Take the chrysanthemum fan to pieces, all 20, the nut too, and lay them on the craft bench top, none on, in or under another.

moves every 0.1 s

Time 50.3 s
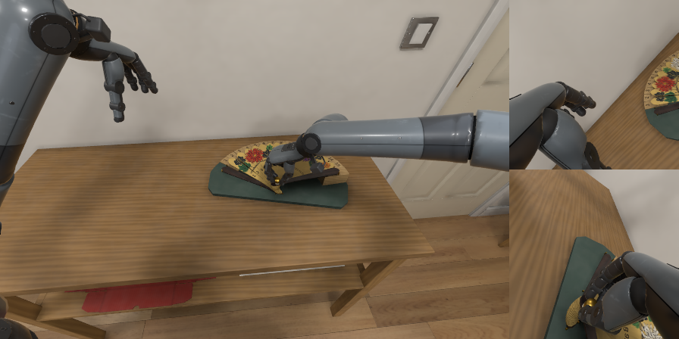C545 R516624361501600503406500535010t522535624i525564625m506561623r487540567e594540293 L437558355500600499486499401096t517513622i529394623m506393625r482393621e391574286 E508545

R499499500500481499500t497502499i500498499m500505502 L498500499
R500499500500481500500t497503498m500505502
R501500501500481500500e491513506
R501500502500481499500t499504499i500501501m500499500
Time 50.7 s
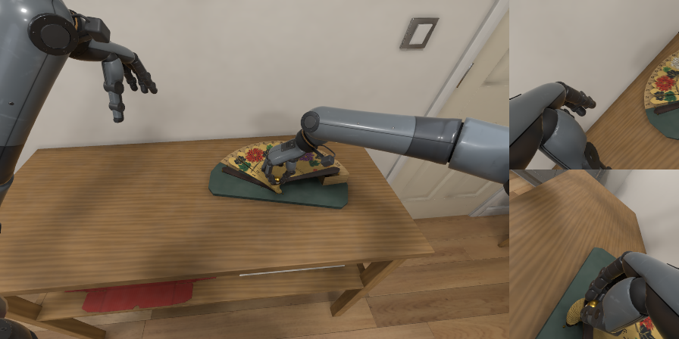C545 R517624361500600504400500507011t520537623i525562624m506567626r487540567e592548295 L437558355500600499486499401096t517513622i529394623m506393625r482393621e391575286 E508545

R500500501500481499500t500504499m500495499
R500500501500482499500
R500500501500482500500
R500500501500481500500t498498501
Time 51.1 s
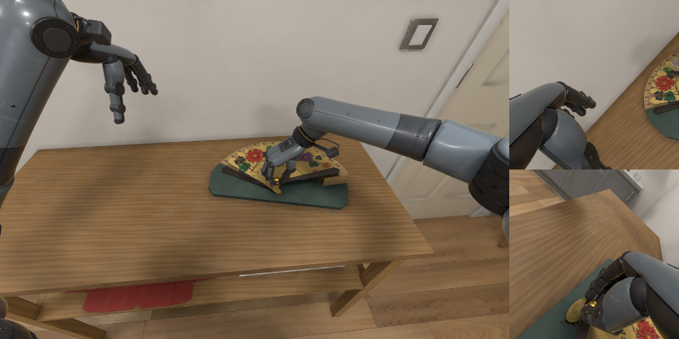C545 R518624361500600504402500478010t521538623i525563625m506566626r487540567e586553298 L437559355500600499486499401096t517513622i529394623m506393625r482393621e391575285 E508545

R500500501500481499500
R500500501500482499500
R500500501500486499500t499501500e481500507
R500500500500490499500t500504499
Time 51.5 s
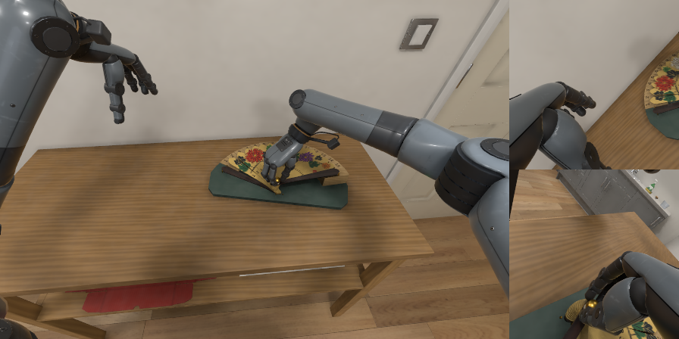C545 R518624361499600504411501454013t520535625i525563625m506564626r487540567e577555301 L437559355500600499486499401096t517513622i529394623m506393625r482393621e391575286 E508545

R500499500500494499500t500507498i500500499
R501499500500498500500 L501499500
hold
Rt499501500i500498500
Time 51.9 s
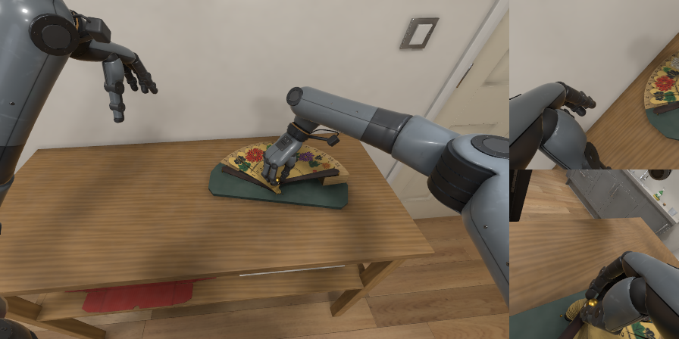C545 R518624362499600504414501449011t520537624i525564624m506565626r487540567e575555302 L437558355500600499486499401096t517513622i529394623m506393625r482393621e391574286 E508545

Ri500497500
R499500500t499501499i500496500
hold
hold
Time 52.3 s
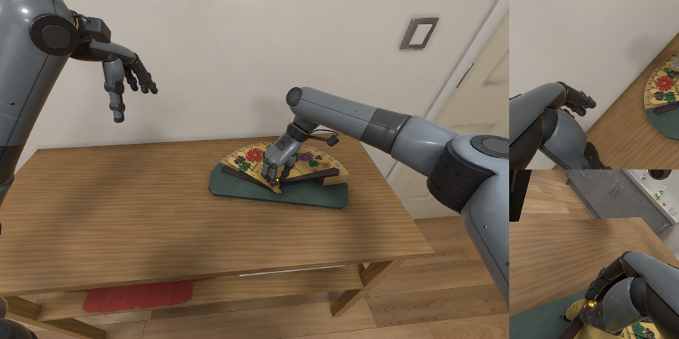C545 R518624362499600504414501449012t520535624i525562625m506564626r487540567e575555302 L437558355500600499486499401096t517513622i529394623m506393625r482393621e391574286 E508545

R501499500t500506498
R501498500
R500498500
R500498500
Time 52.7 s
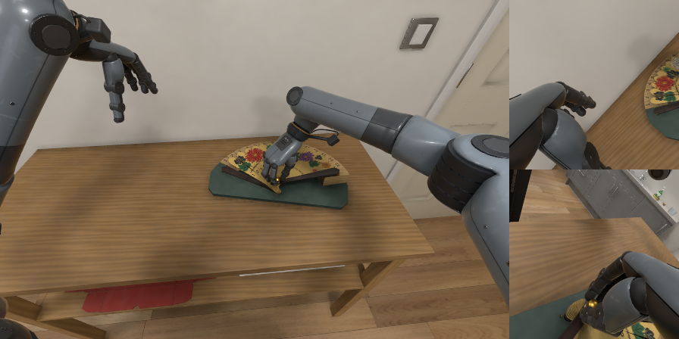C545 R518624362499600504414501450011t520536624i525562625m506564626r487540567e575555302 L437558355500600499486499401096t517513622i529394623m506393625r482393621e391574286 E508545

hold
hold
R500499499
hold
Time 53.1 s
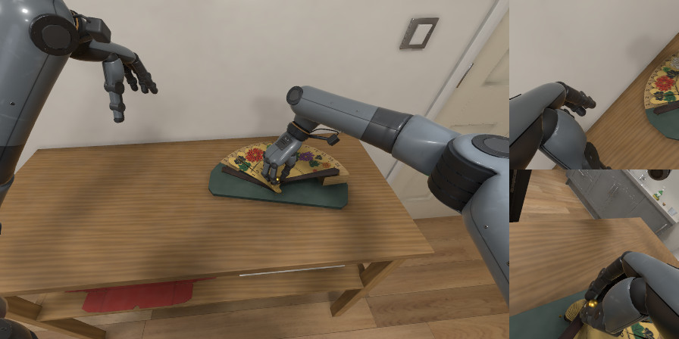C545 R518623362499600504414501449011t520536623i525562625m506564626r487540567e576555302 L437558355500600499486499401096t517513622i529394623m506393625r482393621e391574286 E508545

R500499500
hold
hold
hold
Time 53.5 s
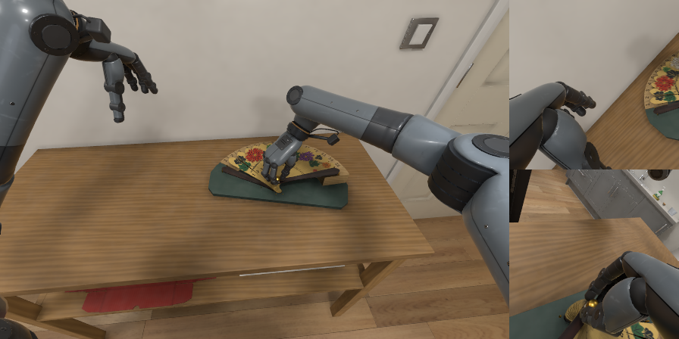C545 R518623362499600504414501450011t520536623i525562625m506564626r487540567e575555302 L437558355500600499486499401096t517513622i529394623m506393625r482393621e391574286 E508545

hold
R500499499
R500500498
R501500497
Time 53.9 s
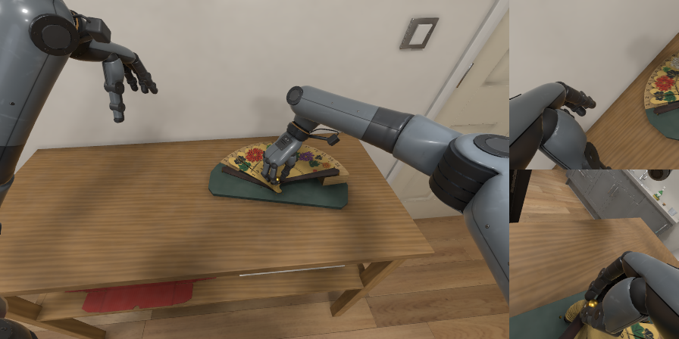C545 R518623361499600504414501449011t520536623i525562625m506564626r487540567e576555302 L437558355500600499486499401096t517513622i529394623m506393625r482393621e391574286 E508545

hold
R500500499
R499501499
R499502499
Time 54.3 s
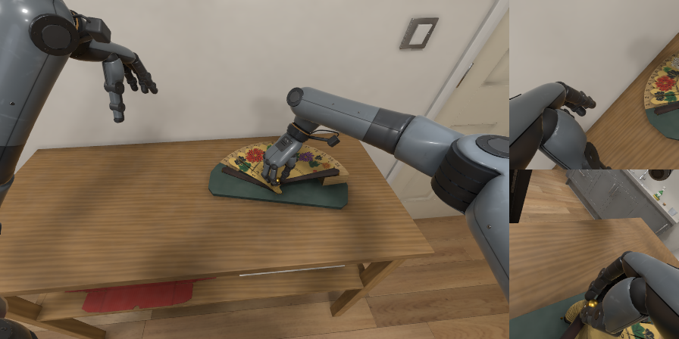C545 R518624361499600504414501450011t520536623i525562625m506564626r487540567e576555302 L437558355500600499486499401096t517513622i529394623m506393625r482393621e391574286 E508545

hold
R500501500
hold
hold
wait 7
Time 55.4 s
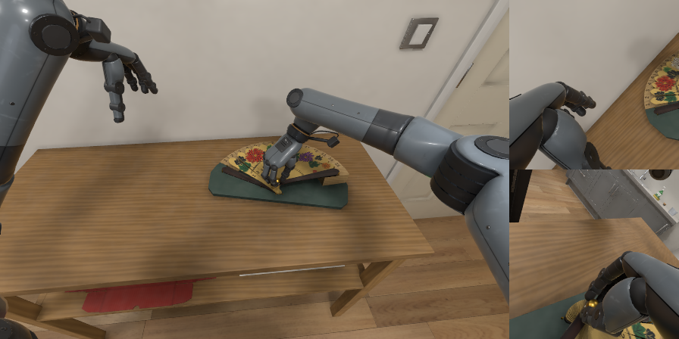C545 R518624361499600504414501450011t520536623i525562625m506564626r487540567e576555302 L437558355500600499486499401096t517513622i529394623m506393625r482393621e391574286 E508545

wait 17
Rt499501500i500501499
Ri500501500m500499500
R499499500t500500499i500500501m500501500
R498498499501501500500t500499500i500500501
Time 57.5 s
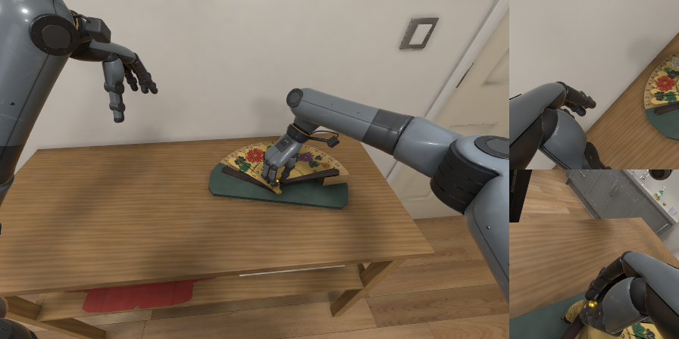C545 R518624361499600504414501450013t520535624i525563625m506565626r487540567e576555302 L437558355500600499486499401096t517513622i529394623m506393625r482393621e391574286 E508545

R498498499501508500500t500498500i500501500m500502500
R499499499500517500500t500498500i500502499m500502500
R500499499500527501500t500496500i500504500m500504500e527490490 L500500499
R501499499500535501500t499491500i501507500m500506499
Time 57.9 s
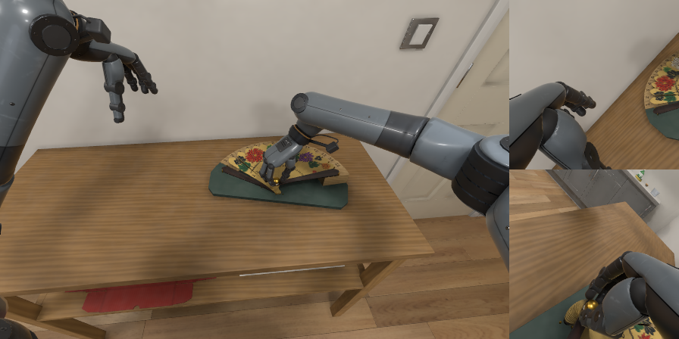C545 R517624360501600504404502472018t520532624i525565625m506568626r487540567e584553299 L437559355500600499486499401096t517513622i529394623m506393625r482393621e391575286 E508545

R501499499501539501500t498492500m500503499 L501500500
R500500499501539501500t498494500i500503499e523473487
R500500499501535501500t498497500 Le500501502
R498500500501532501500e500462495 L499500499
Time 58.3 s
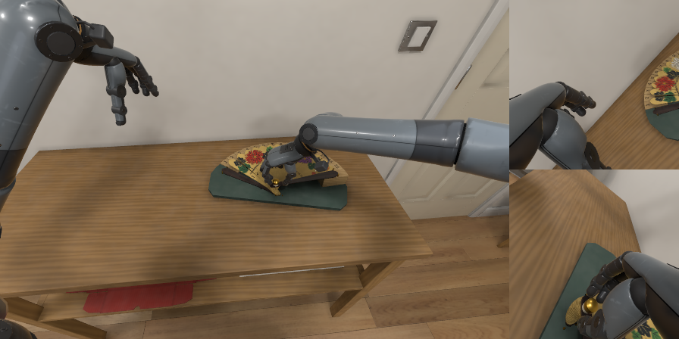C545 R516624361502600505404501528030t518524624i526570625m506571625r487540567e594543294 L437559356500600499486500401096t517513622i529394623m506393625r482393621e391575286 E508545

R498501499500529501500
R500498501501524501500
R500502498500520501500e496486497
R499500498500519501500e512512495
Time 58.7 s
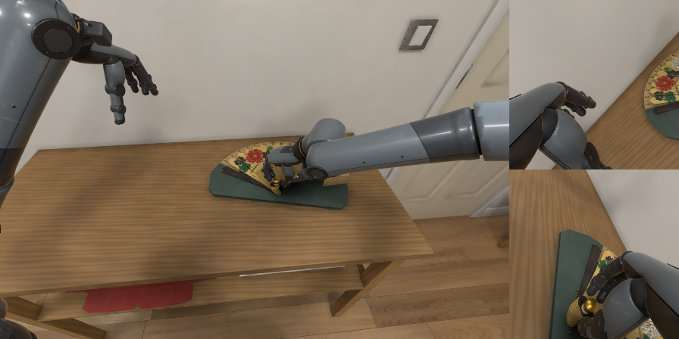C545 R516624361503600504421500561031t517523624i526570624m506571625r487540567e590529293 L437559355500600499486499401096t517513622i529394623m506393625r482393621e391575286 E508545

R501501499500523501500
R502500502501532501500
R500500502501537501500
R498499501501539502500 L499500500
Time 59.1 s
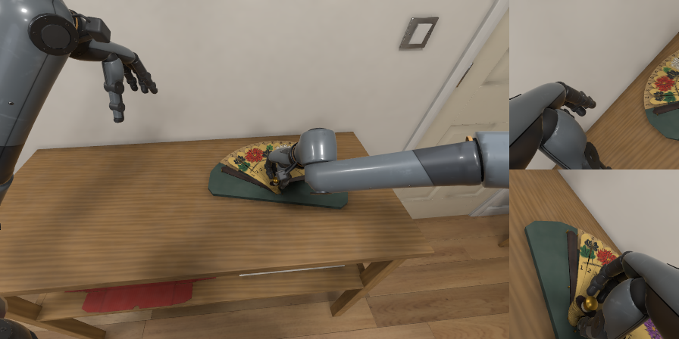C545 R515624361503600502455499589031t517523624i526570624m506571625r487540567e596540292 L437558355500600499486499401096t517513622i529394623m506393625r482393621e390574286 E508545

R498500501501539501500
R498501501501539501500e482511512 L499500500
R499500501501539501500
R499500500500539500500
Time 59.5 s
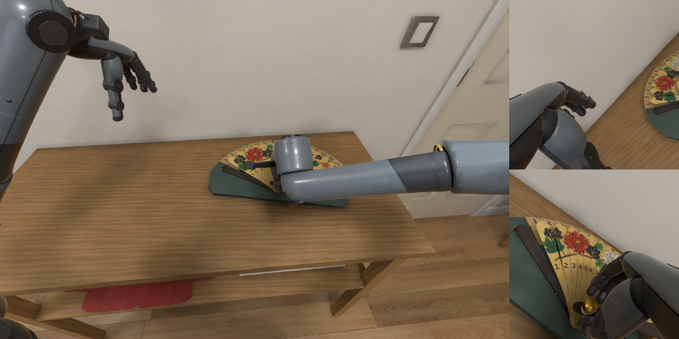C545 R515623362502600502513497599031t517523624i526570624m506571625r487540567e590546296 L437557355500600499486499401096t517513622i529394623m506393625r482393621e391574286 E508545

R499500500500540500500e470508515
R499501500500540500500
R499500500500535500500
R500501500499527500500e475505508
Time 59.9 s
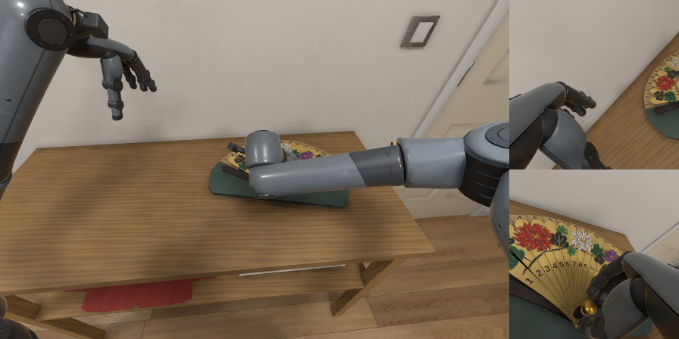C545 R515622363501600502564498577031t517523624i526570624m506571625r487540567e579550301 L437557355500600499486499401096t517513622i529394623m506393625r482393621e391573286 E508545

R500501500499518500500e481497506
R500500499500508500500
R501500499500502499500 L501501500
hold
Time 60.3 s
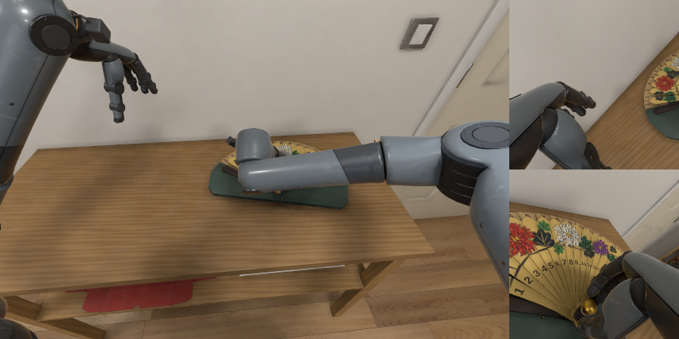C545 R515624363502600501576498565031t517523624i526570624m506571625r487540567e574550303 L437558355500600499486499401096t517513622i529394623m506393625r482393621e391574286 E508545

hold
L499500499
R499500500
R498500500
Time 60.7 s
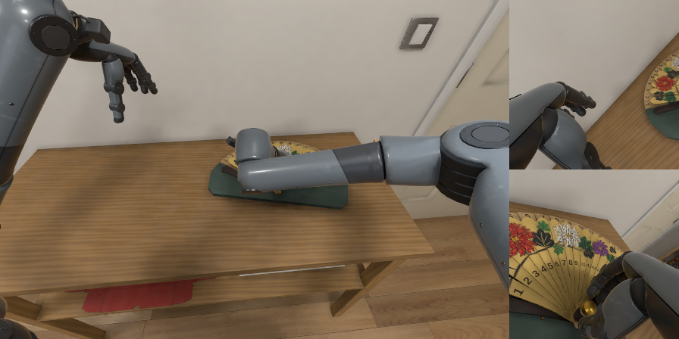C545 R515624364502600501576498565031t517523624i526570624m506571625r487540567e574550303 L437558355500600499486499401096t517513622i529394623m506393625r482393621e391574286 E508545

R498500501
hold
R499500501
hold
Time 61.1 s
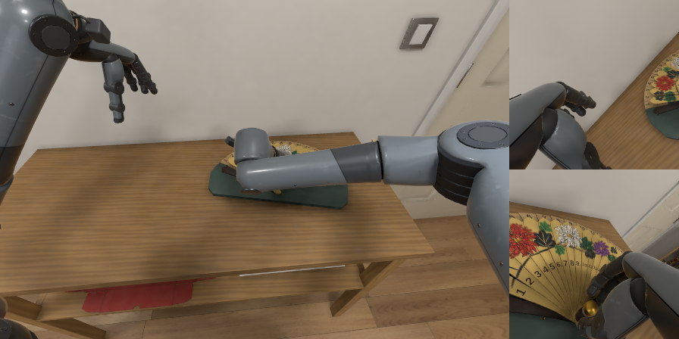C545 R515624364502600501576498565031t517523624i526570624m506571625r487540567e573551303 L437558355500600499486499401096t517513622i529394623m506393625r482393621e391574286 E508545

hold
Rt500506500i499494500m500495499
Rt503521498i499492501m500490500
Rt503521497i499493500
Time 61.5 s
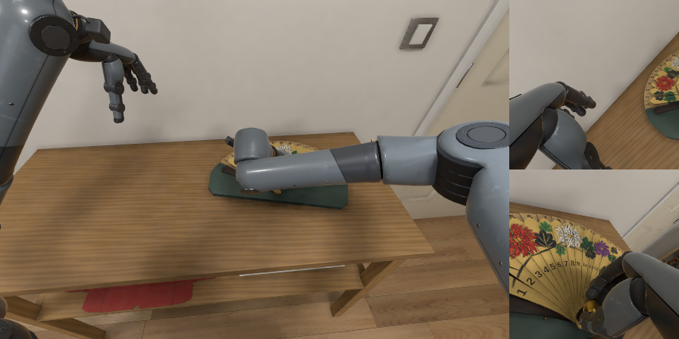C545 R515624364502600501576498565013t519535623i525565625m506564625r487540567e573551303 L437558355500600499486499401096t517513622i529394623m506393625r482393621e391574286 E508545

Rt503517497
Rt504521494i500495499m500493498
Rt505525491i499492498m500490496
R501500500t505528488i499488497m500488495
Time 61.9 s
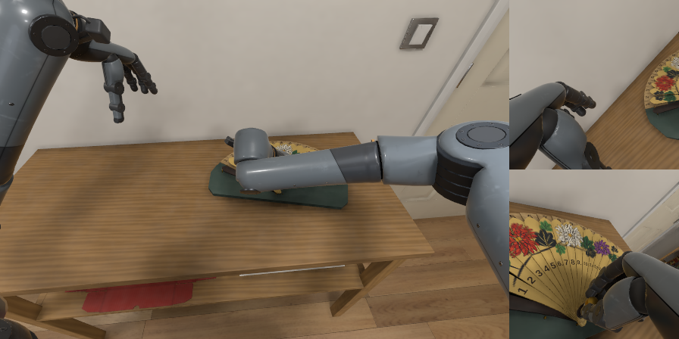C545 R514624364502600501576498565009t520540624i525566626m506565626r487540567e573551303 L437558355500600499486499401096t517513622i529394623m506393625r482393621e391574286 E508545

Rt505530486i499487496
Rt505530485 L501500500
Rt505531485
R502500501500501500500
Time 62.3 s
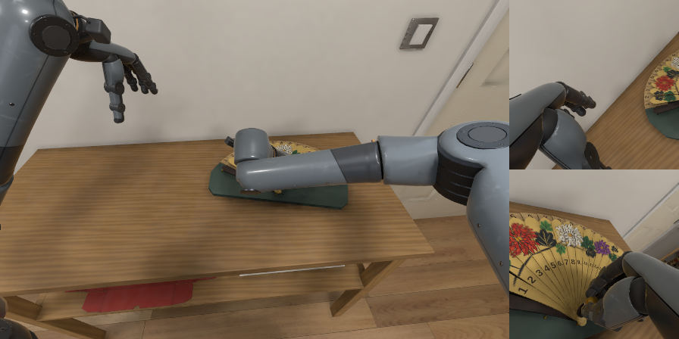C545 R515624364502600501576498565008t520541623i525567626m506565626r487540567e573551303 L437558355500600499486499401096t517513622i529394623m506393625r482393621e391574286 E508545

L501499501
hold
hold
R500500499
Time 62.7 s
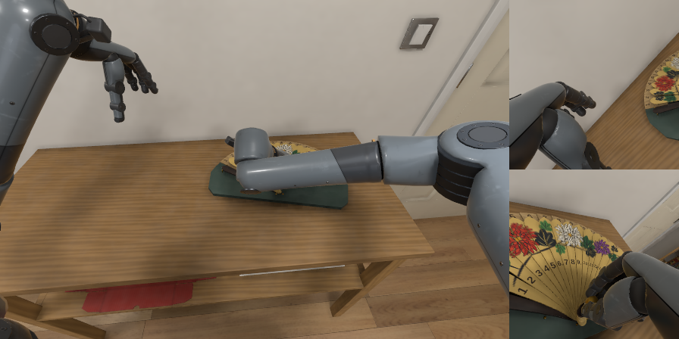C545 R515624364502600501576498565008t520542623i525567626m506565626r487540567e573551303 L437558356500600499486499401096t517513622i529394623m506393625r482393621e391574286 E508545

R499500497
hold
R499500499500500500500
R499500499500497500500 L500500499
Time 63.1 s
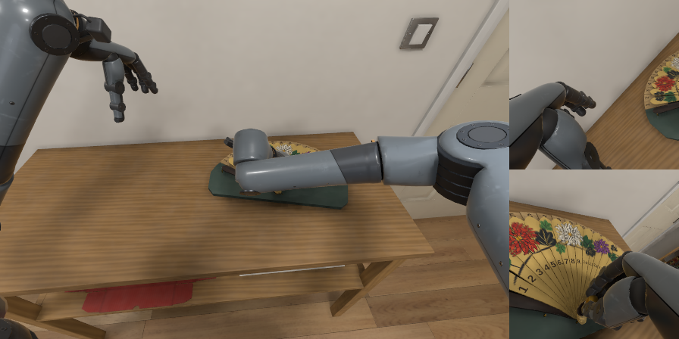C545 R514624363502600501576498565008t520543623i525568626m506566626r487540567e573551303 L437558356500600499486499401096t517513622i529394623m506393625r482393621e391574286 E508545

R499500499500494500500 L499500499
R500500499500491500500
R500500499500488500500
R501500499500487500500
